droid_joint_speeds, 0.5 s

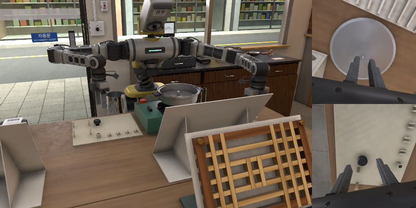R joints 81 93 -83 136 -92 88 -65, 279 -337 113, 0 -1 -100, 95 33 0, 54. L joints 81 42 -79 59 82 -91 25, 562 345 86, -1 0 -100, -14 99 0, 20. Torso joints 382. Base. Camera 1477 -443 564, -89 29 -36, 31 95 -1

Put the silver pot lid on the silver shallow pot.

[-0.14, 0.09, -0.13, -0.10, -0.14, -0.21, -0.06, 0.51, 0.00, -0.10, -0.07, -0.19, 0.03, 0.09, -0.05, 0.82, -0.006, 0.000, 0.000, 0.000]
